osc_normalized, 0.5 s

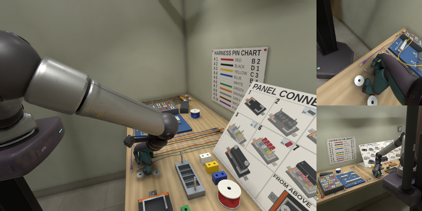R 451 -48 -6, -19 -13 -97, -39 92 -5, 24, tips 17 21 105, 17 75 104, 6 43 74, -10 40 66, -21 39 58. Base. Camera 482 -495 405, 13 93 -35, 98 -18 -12

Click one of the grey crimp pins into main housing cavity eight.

[-0.014, 0.043, -0.009, 0.041, 0.017, 0.000, 1.00, 0.011, 0.123, -0.018, 0.021, -0.114, -0.010, 0.000, 0.000, -0.026, 0.001, -0.001, -0.031, 0.005, 0.000, -0.022, 0.000, 0.000, 0.000]
